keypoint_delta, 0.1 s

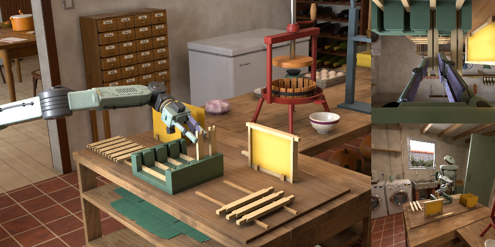R 9 595 1666, 57 42 -70, 78 0 63, 23. Base. Camera 1583, -2 31 95, 100 5 0

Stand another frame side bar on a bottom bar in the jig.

R501501500489500491511500508 B500500500
